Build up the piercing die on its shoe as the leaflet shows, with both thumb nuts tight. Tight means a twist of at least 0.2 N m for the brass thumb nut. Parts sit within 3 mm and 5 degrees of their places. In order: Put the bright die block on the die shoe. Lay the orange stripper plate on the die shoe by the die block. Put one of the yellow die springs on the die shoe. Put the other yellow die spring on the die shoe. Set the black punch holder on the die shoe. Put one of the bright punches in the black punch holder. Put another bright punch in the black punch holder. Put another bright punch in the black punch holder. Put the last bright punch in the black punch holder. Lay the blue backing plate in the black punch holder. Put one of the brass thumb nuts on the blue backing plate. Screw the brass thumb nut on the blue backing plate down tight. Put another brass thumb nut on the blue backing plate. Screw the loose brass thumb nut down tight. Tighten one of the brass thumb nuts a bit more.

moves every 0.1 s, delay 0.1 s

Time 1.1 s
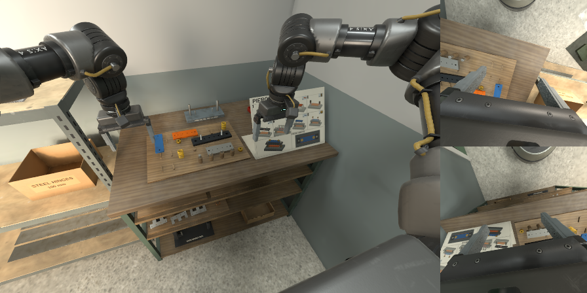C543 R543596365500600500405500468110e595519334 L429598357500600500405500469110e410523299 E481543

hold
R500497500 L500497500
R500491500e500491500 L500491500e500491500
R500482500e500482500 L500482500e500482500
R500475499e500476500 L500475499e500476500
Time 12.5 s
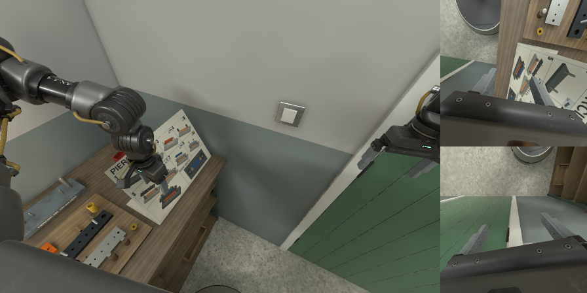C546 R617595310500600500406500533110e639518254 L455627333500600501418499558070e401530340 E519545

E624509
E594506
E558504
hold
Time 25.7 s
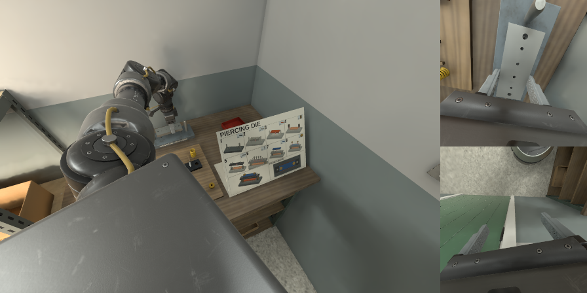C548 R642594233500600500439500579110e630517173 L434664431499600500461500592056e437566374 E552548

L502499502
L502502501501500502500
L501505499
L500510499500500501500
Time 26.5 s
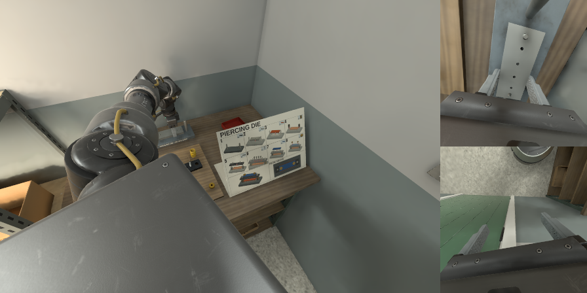C548 R642593233500600500439500579110e630517173 L434672432497600500461499592056e442572374 E552548

hold
L500497499
hold
hold
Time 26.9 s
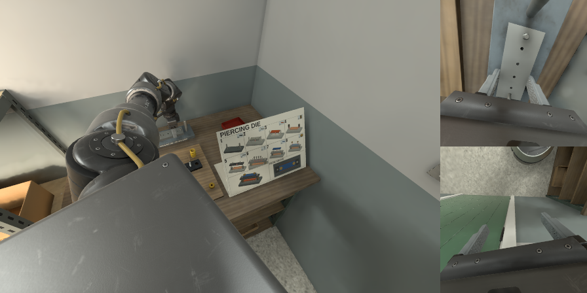C548 R642594233500600500439500579110e630517173 L434673432497600500461499592056e444574374 E552548

L500499499500500500514
L500499499500500500512
hold
hold
R500500500
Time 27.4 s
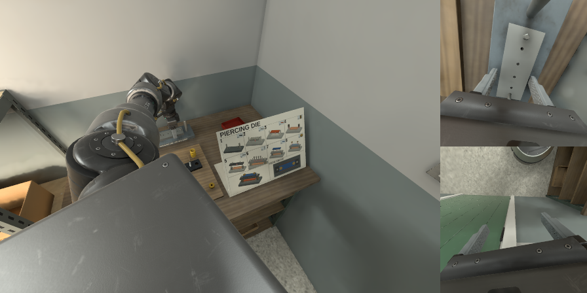C548 R642594233500600500439500579110e630517174 L434673432497600500461499592068e444574374 E552548

hold
L500494499
L499482497
L494478484
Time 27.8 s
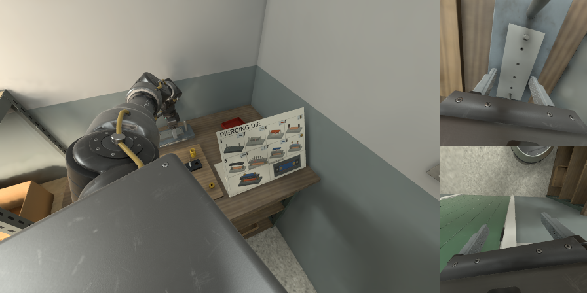C548 R642594233500600500439500579110e630517174 L434672432497600500461499592068e443574374 E552548

L487483465
L482489450
L480491446500499500500
L480493445
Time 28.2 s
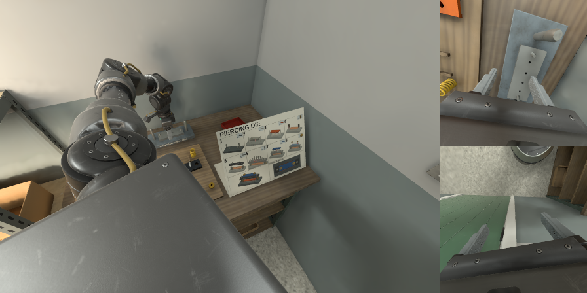C548 R642594233500600500439500579110e630517174 L430665421497600500461498592068e422561369 E552548

L481494445499499500500
L481494444498499499505
L480494444
L479494444498499500500
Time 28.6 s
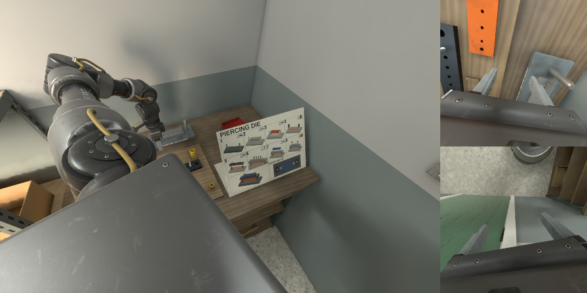C548 R642594233500600500439500579110e630517174 L422663399496600500460498592068e401554357 E552548

L480494445
L483498453499499500497e475488471
L489505469e486495483
L495508484e495502493
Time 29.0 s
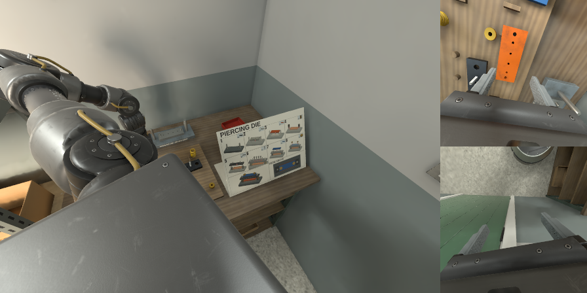C548 R642594233500600500439500579110e630518174 L414661378496600499459499591073e389548344 E552548

L498506494e499500499
Le501501501
hold
hold
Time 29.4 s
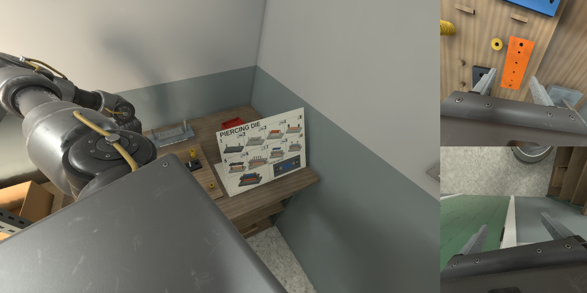C548 R642594233500600500439500579110e630518174 L412663374496600499459499591070e388548342 E552548

hold
hold
hold
hold
hold
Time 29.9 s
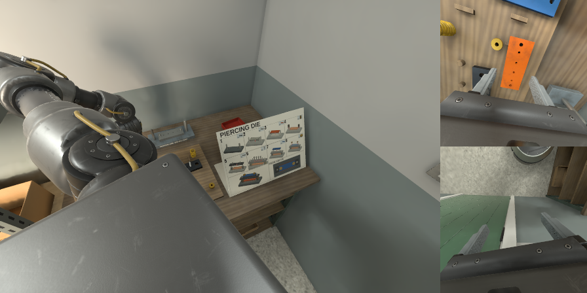C548 R642594233500600500439500579110e630518174 L412663374496600499459500591070e388548343 E552548

L500500500
L500500501
hold
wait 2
L499508500
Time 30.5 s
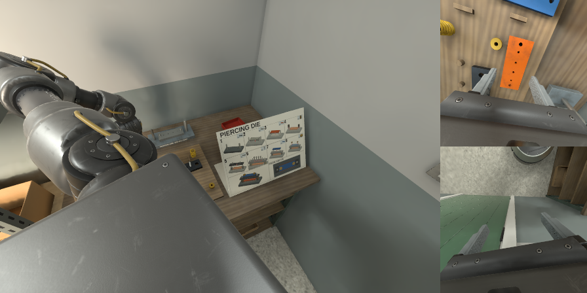C548 R642594233500600500439500579110e630518174 L412663374496600499459500591070e388548343 E552548

L498516500500500501500
L497524500500500502500
L496526500500500502500
L497523500
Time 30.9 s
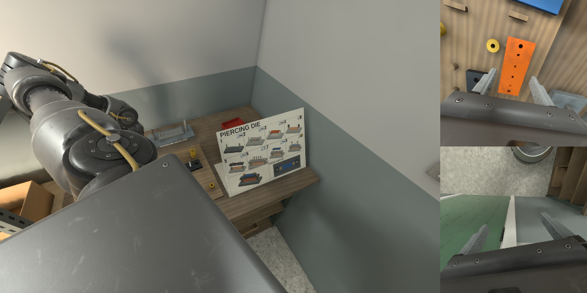C548 R642594233500600500439500579110e630518174 L411670374495600499459499591070e391550346 E552548

L498516500
L500508499
L500502499
hold
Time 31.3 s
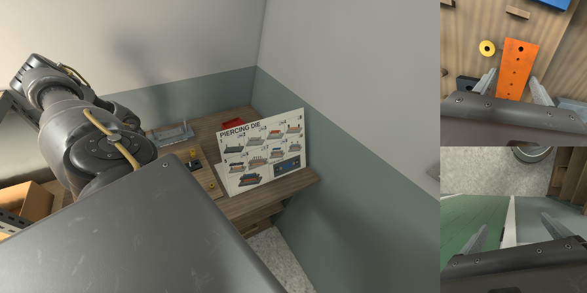C548 R642594233500600500439500579110e630518174 L411676374494600499459499591070e395552351 E552548

L500499500500500500474
hold
L500500500
hold
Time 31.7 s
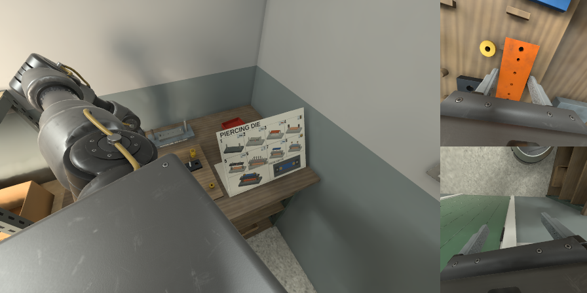C548 R642594233500600500439500579110e630518174 L410676374494600499459499591056e395552351 E552548

hold
hold
L500499500
L500494500
L500487500
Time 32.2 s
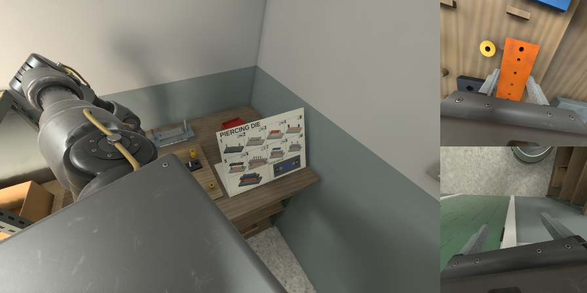C548 R642594233500600500439500579110e630518174 L410676374494600499459499591056e395552351 E552548

L500481500
L500478499
L501484499
hold
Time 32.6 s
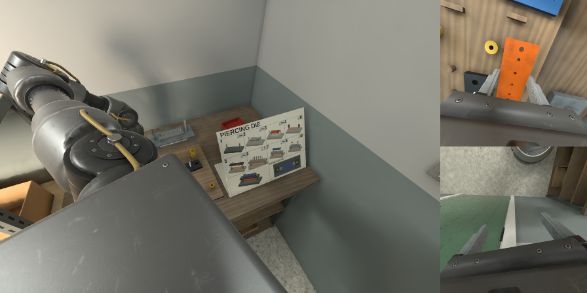C548 R642594233500600500439500579110e630518174 L411669374494600499459499591056e392550347 E552548

hold
hold
hold
hold
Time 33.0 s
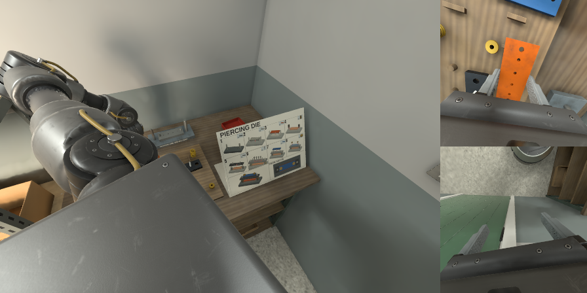C548 R642594233500600500439500579110e630518173 L411669374494600499459499591056e391549346 E552548

L500498498
hold
hold
hold
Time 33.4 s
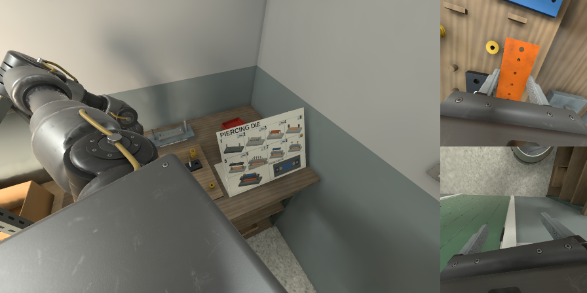C548 R642594233500600500439500579110e630518174 L411669374494600499459499591056e391549346 E552548

L502490506
L505482514
L511479529500501499500
L515481541
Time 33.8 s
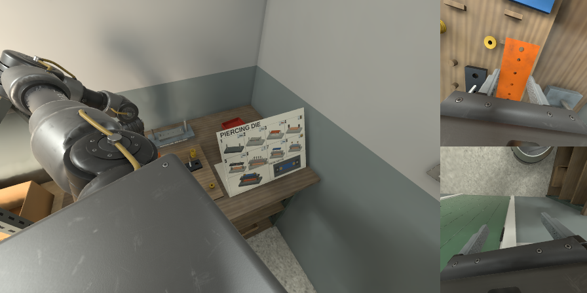C548 R642594233500600500439500579110e630518174 L412665378494600498459499591056e391549346 E552548

L517482550501501499500
L517483551
L517482551501501499500
L517482550
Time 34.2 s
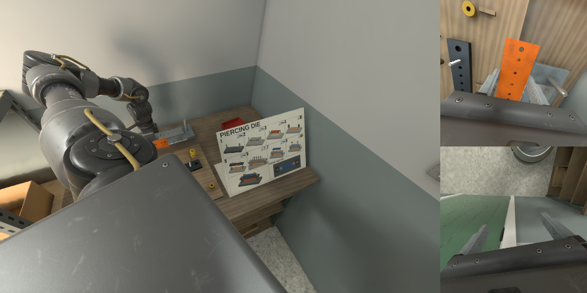C548 R642594233500600500439500579110e630518173 L419658397496600499460500592056e397551353 E552548

L517481550501500498500
L517482551
L517486551501501499500
L517494548
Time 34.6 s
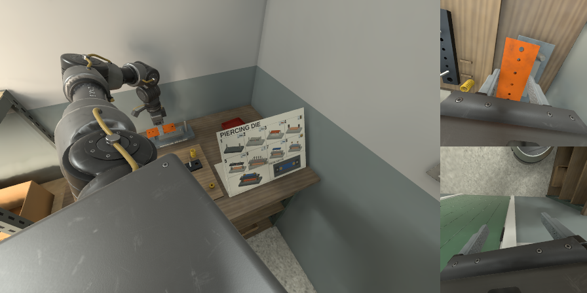C548 R642594233500600500439500579110e630518174 L426651418499600499460501592056e410555363 E552548

L513513535501501500500
L507532520501500500500e543524516
L501537508e528523508
L498528502e516518503
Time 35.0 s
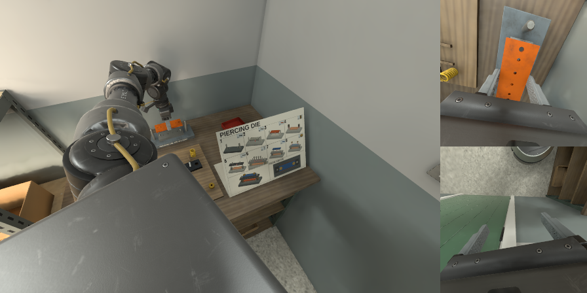C548 R642594233500600500439500579110e630517173 L430658430500600499461501592056e431564372 E552548

L497514499e506510500
Le501503500
L500498499
hold
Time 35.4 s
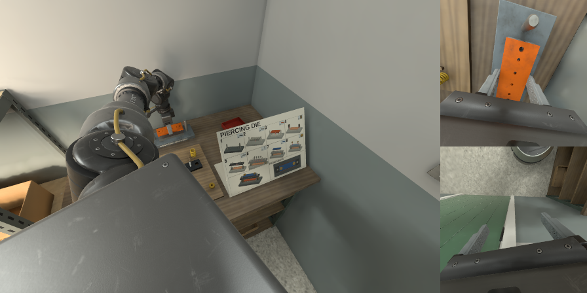C548 R642593233500600500439500579110e630517173 L430664430500600500461500592056e436569373 E552548

hold
L499501500
L499505500501500501500
L499507499
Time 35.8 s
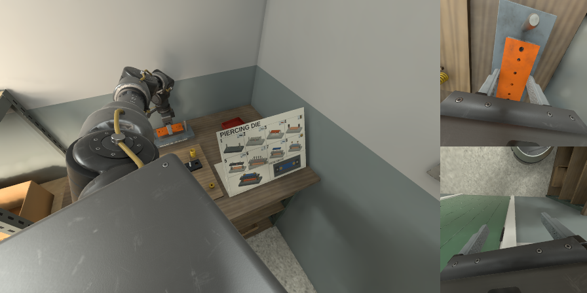C548 R642594233500600500439500579110e630517174 L430665430500600500461500592056e436569373 E552548

L500507499
L501506500
L501506499
L500503500500501500500
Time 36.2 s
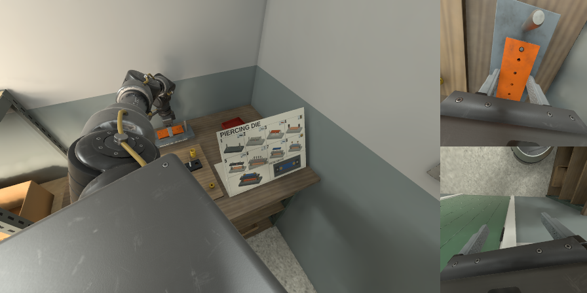C548 R642594233500600500439500579110e630517174 L430669430499600500461499592056e437572373 E552548

L500500500
hold
hold
hold
L500500500500500500514
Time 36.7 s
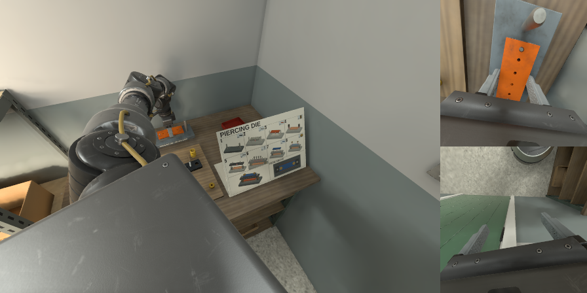C548 R642594233500600500439500579110e630517174 L430670430499600500462499592056e438573373 E552548

L500500500500500500512
hold
hold
L500494498
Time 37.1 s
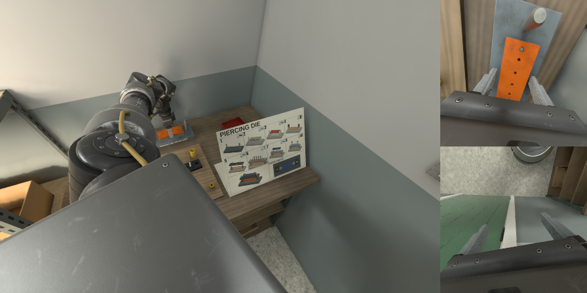C548 R642594233500600500439500579110e630517174 L430670431499600500462499592068e439573373 E552548

L499483494
L497480482500500500497
L495485466500500500507
L494490454500500500497
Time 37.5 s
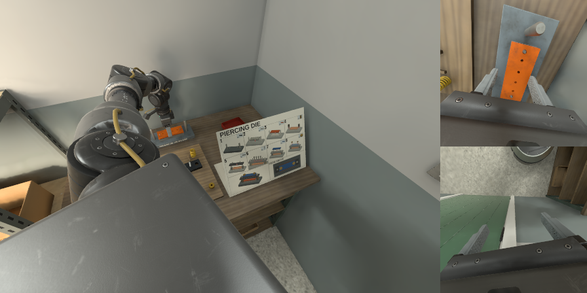C548 R642594233500600500439500579110e630517174 L429664426498600500462499592065e430567372 E552548

L494492446500501499500
L494493442499501499494
L494494439
L494494440499500499496
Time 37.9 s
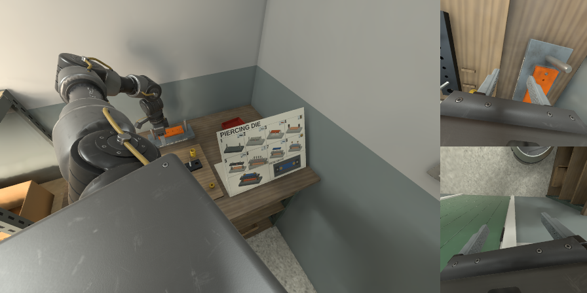C548 R642594233500600500439500579110e630517174 L426661402498600501463498593059e404553359 E552548

L493494440499501499500
L492494439499501499497
L492495439e477481474
L493495440499500499497e478483473
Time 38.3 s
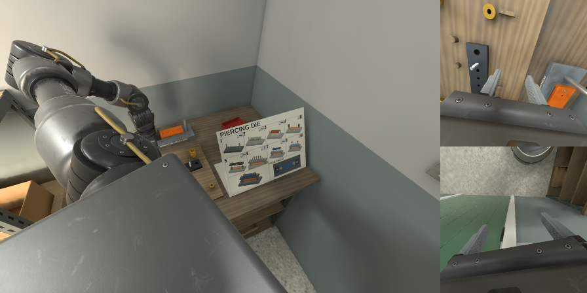C548 R642594233500600500439500579110e630517174 L423659381498600501464498593052e396545351 E552548

L494494441
L493494441499501499497
L493494442
L493494442499501499497
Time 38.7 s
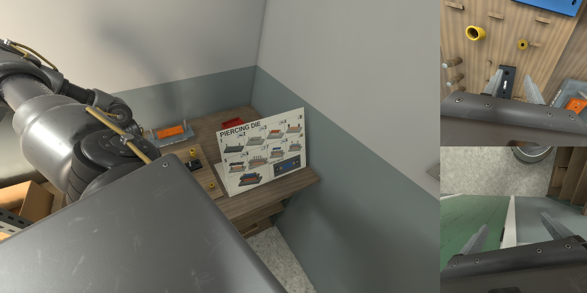C548 R642593233500600500439500579110e630517174 L420656357499600501465499594046e387538340 E552548

L493494442e485488473
L494495446
L496502460
L497508476
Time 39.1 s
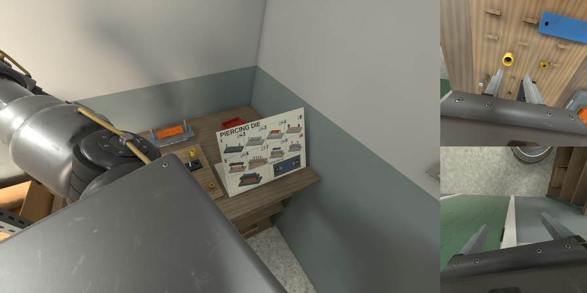C548 R642594233500600500439500579110e630518174 L417654335500600500465500594043e382533331 E552548

L498507490
hold
hold
L500500500
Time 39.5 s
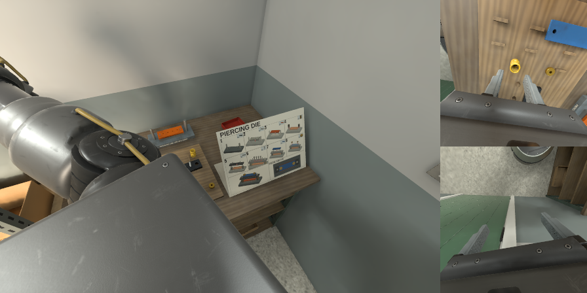C548 R642594233500600500439500579110e630517174 L417657331500600500465500594043e381535328 E552548

hold
L500505500
L498513501501501501500
L497521502
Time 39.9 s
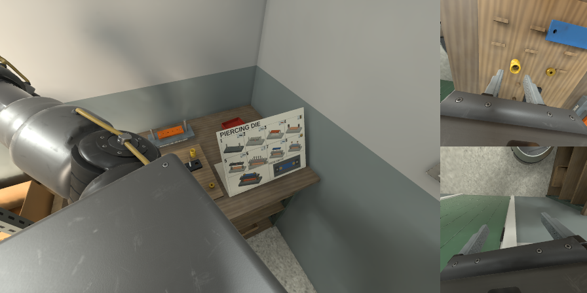C548 R642594233500600500439500579110e630518174 L416658331500600500465500594043e381535330 E552548

L497526502500500501500
L499524501
L500519500
L500511500
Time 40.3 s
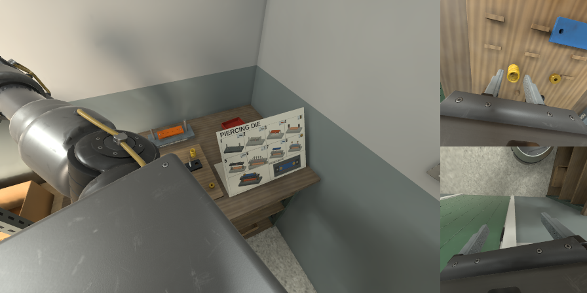C548 R642594233500600500439500579110e630518174 L416668331499600500466499594043e383543335 E552548

L500505500
L500501499
L499500499500500501473
hold
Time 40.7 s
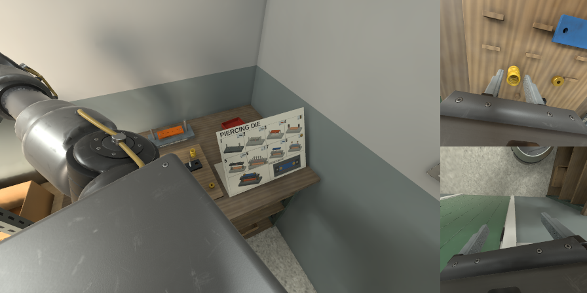C548 R642594233500600500439500579110e630517174 L416670331498600500466499594043e384545338 E552548

L500500500500500500500
hold
hold
hold
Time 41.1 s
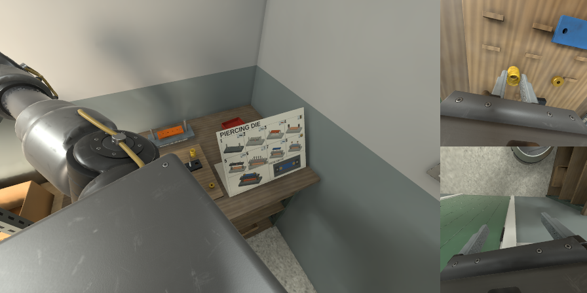C548 R642594233500600500439500579110e630518174 L416670331498600500466499594027e384545338 E552548

hold
L500495500
L500489500
L500483500
L500481500
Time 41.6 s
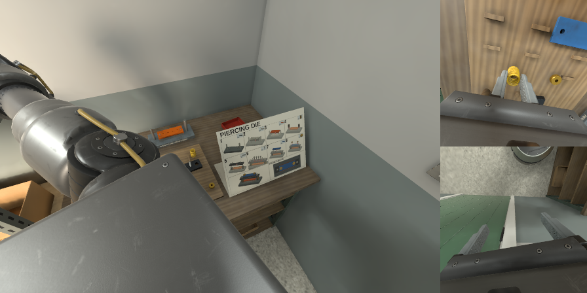C548 R642594233500600500439500579110e630517174 L416667331498600500466499594027e384543336 E552548

L500485499
L500493500
hold
hold
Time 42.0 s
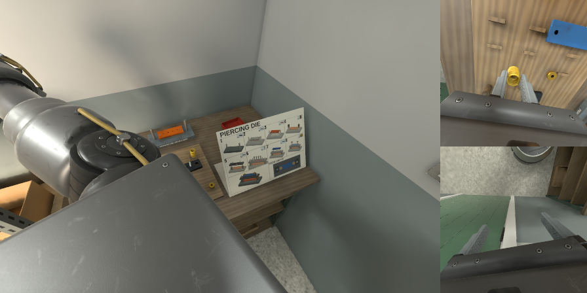C548 R642594233500600500439500579110e630517174 L415662332498600501466499594027e382539333 E552548

hold
L504497511
L508495524
L513493539
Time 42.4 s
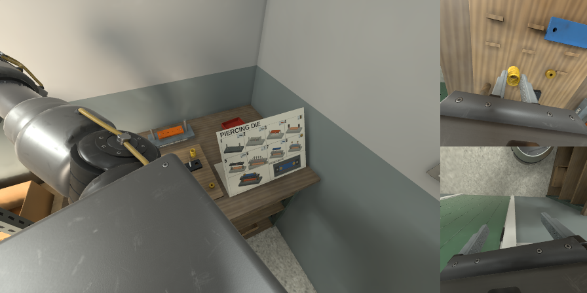C548 R642594233500600500439500579110e630518174 L417662335498600501466499594027e383539334 E552548

L515492549500499500500
L517491554
L517490554e511510516
L517490554
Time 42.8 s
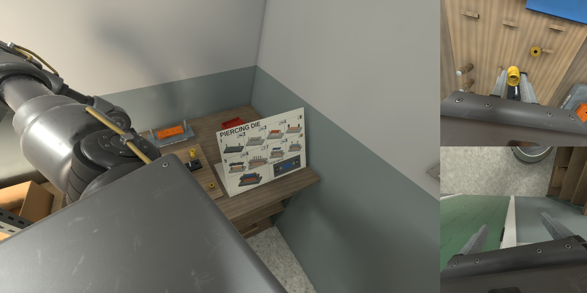C548 R642594233500600500439500579110e630517174 L423658354499600500465499594027e387539340 E552548

L517490554
L517490553501499500500
L517491555
L517491555
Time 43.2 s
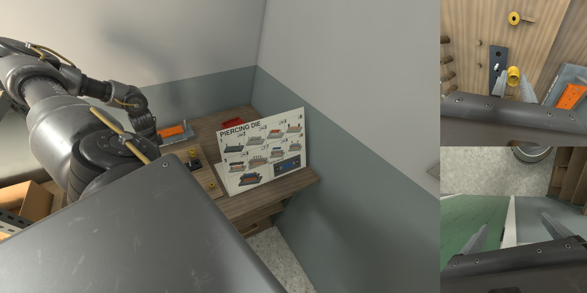C548 R642593233500600500439500579110e630517174 L430653376499600500464499593027e392543347 E552548

L517491554500500500500
L518490555500499499500
L517490555
L517490555
